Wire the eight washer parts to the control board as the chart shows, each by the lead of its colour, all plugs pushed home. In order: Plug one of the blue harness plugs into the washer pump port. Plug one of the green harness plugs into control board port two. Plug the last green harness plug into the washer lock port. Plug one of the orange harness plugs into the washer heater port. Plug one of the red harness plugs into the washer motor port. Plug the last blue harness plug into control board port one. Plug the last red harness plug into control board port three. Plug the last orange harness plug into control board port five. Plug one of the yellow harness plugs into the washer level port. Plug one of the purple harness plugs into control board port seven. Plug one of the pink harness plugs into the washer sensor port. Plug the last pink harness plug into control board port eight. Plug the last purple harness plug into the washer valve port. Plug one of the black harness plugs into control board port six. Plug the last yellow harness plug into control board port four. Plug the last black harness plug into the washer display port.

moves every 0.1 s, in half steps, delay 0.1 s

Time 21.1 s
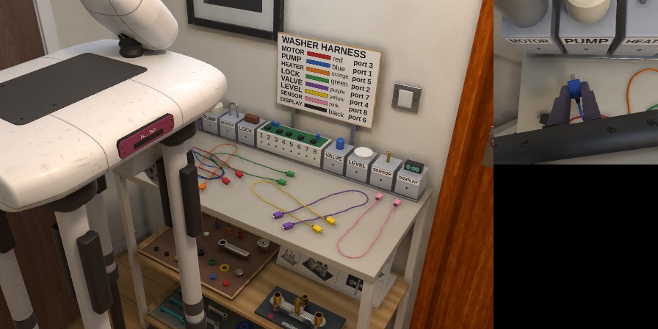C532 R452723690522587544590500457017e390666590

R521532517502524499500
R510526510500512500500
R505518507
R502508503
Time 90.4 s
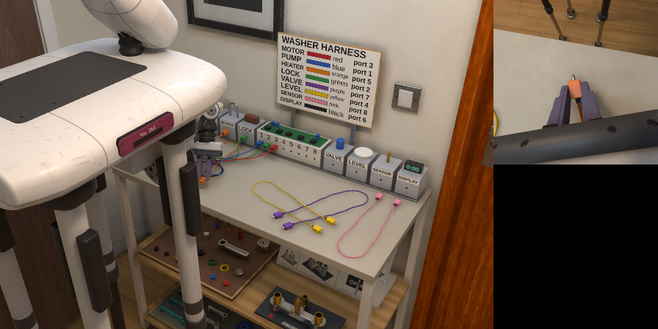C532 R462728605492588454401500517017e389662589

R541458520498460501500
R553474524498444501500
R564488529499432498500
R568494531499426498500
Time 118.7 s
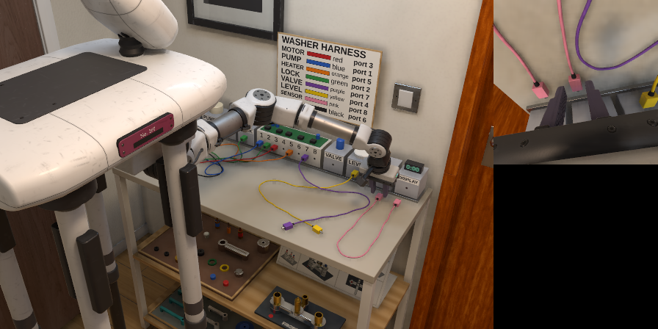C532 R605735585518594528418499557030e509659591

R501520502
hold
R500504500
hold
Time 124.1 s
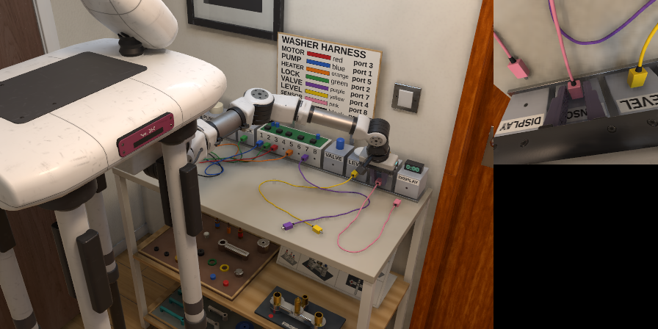C532 R607729595519594529417500557024e507657592

R495476489
R495468482500500500506
R502466467
R510476454
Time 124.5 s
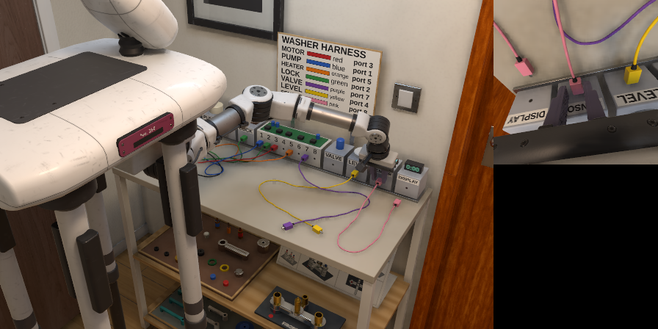C532 R606725593519594529418500557024e506655592

R528492442498502501500
R541508440
R544520443
R536522453
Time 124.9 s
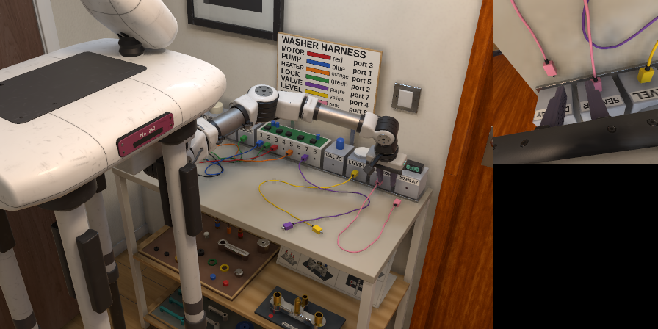C532 R612723581519594528418500557030e515655585

R524518469
R515510483
R507504493
hold
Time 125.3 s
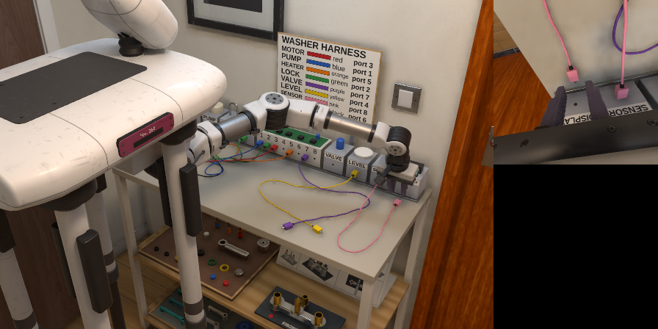C532 R616726575519594528418500557030e518657581

hold
hold
R500506500
R501512502
R502526503
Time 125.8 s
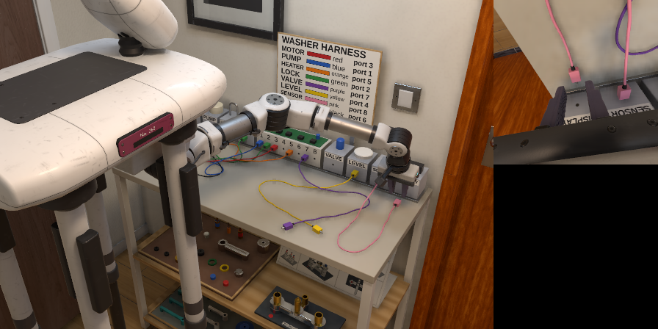C532 R616727575519594528418500557030e519657581

R503536505
R505542504
R506538505
R503528505
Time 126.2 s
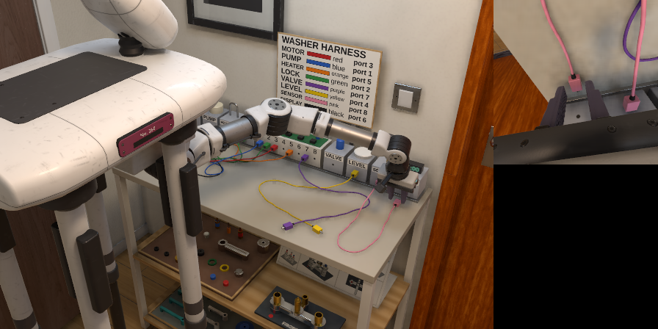C532 R617735576519594528418500557030e520662580

R502518506
R501508502
hold
hold
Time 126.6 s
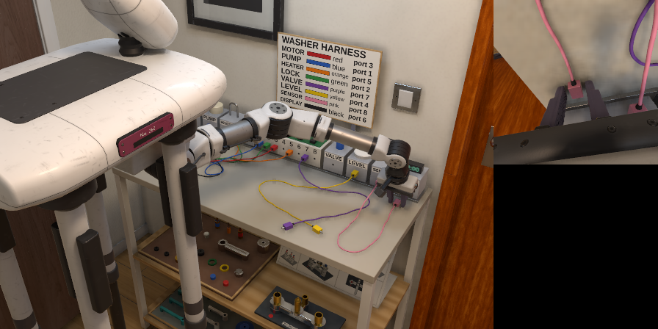C532 R618738577519594528418500557030e520663579

R500500500498500501470
hold
hold
hold
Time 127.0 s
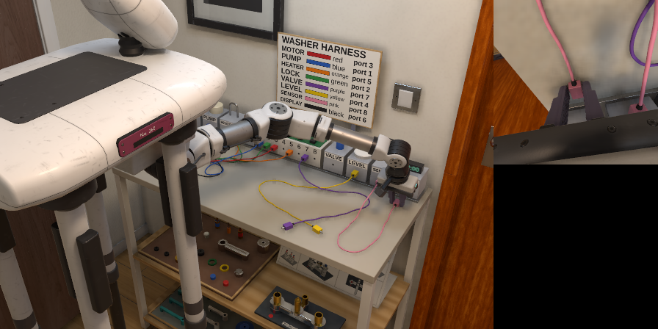C532 R618738577519594527418500557017e520663579

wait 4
R498492501
R497480502
R495458503
R491442504
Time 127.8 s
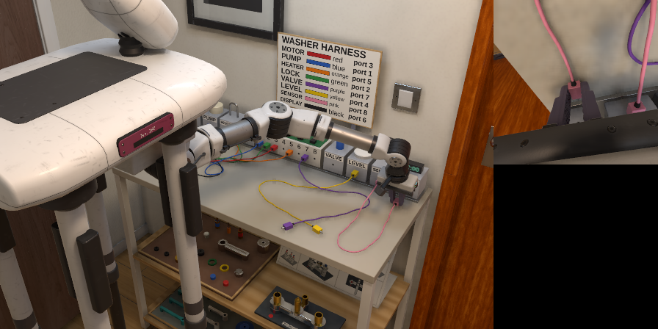C532 R617735577519594527418500557017e519661580

R479436512
R464440522
R446456537
R429472549
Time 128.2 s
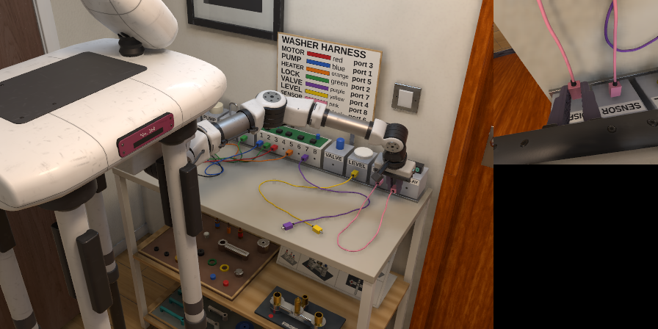C532 R612723580519594527418500557017e512653587

R416486561500498500500
R410492567
R405496570
R403498571e403492553
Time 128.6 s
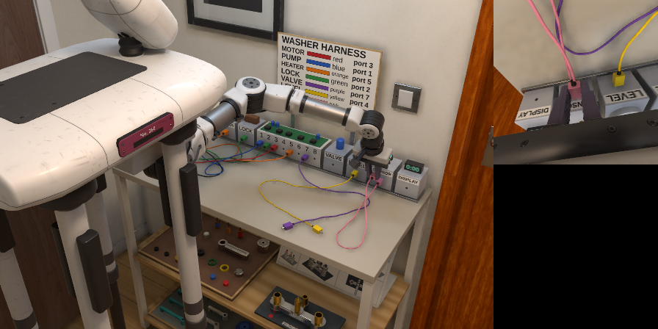C532 R595720593519594528418500557017e494649600

R402500570e401496546
R401498568
R404496569
R405498570
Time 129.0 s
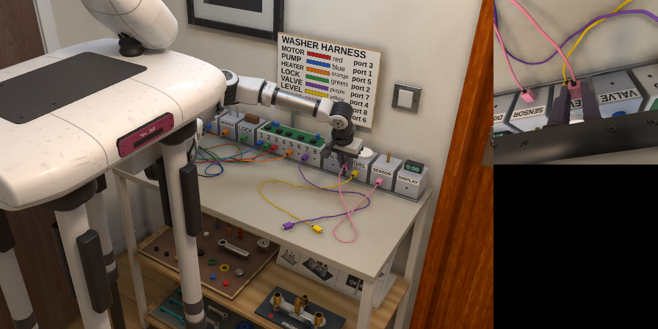C532 R575719607519594528418500557017e474647608

R408502568
R414508562
R433518551
R453528542
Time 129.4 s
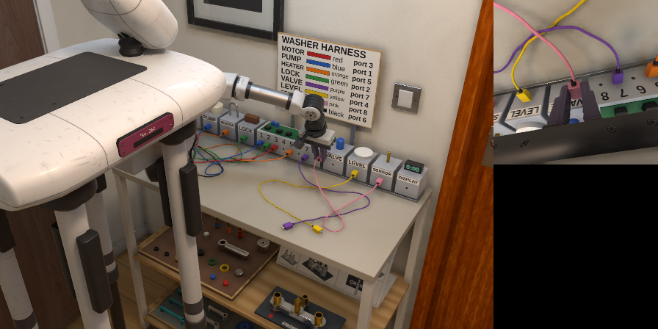C532 R557720620519594528418500557017e456647611

R477538526
R491542516
R501534509
R502522506
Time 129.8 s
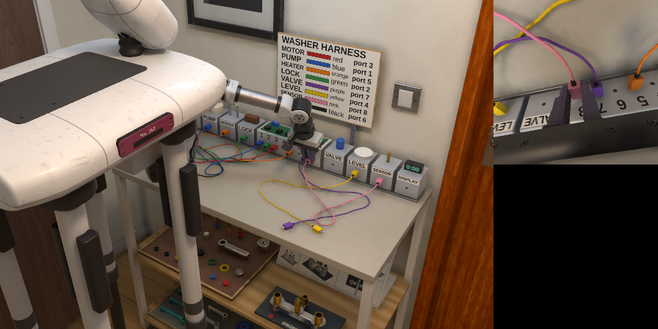C532 R552727625519594527418500557017e454650612

R501510502
R500504500
hold
hold
R501500502
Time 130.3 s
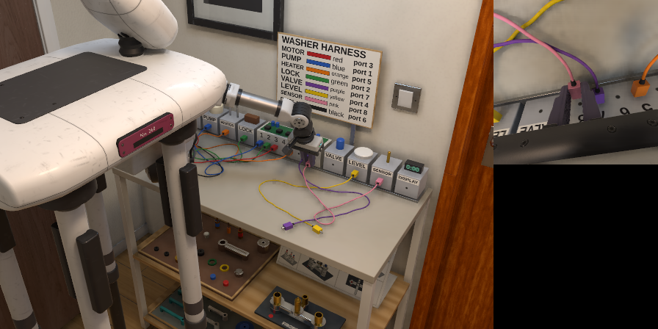C532 R553730626519594528418500557017e454651612

R503498505
R505498507
R506498508
R506500508500502500500
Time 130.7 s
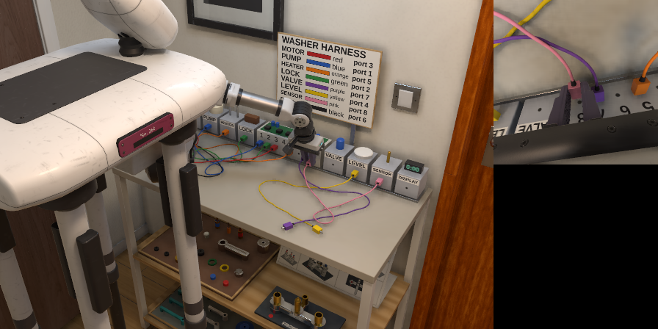C532 R553729627519594528418500557017e455651612

R508500509
R508500509
R508500509
R507500510
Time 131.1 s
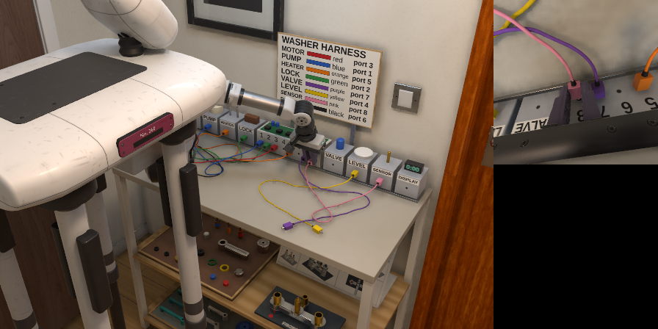C532 R555729629519594527418500557017e456652612

R507500510
R506500513
R507500514502500499500
R510500518
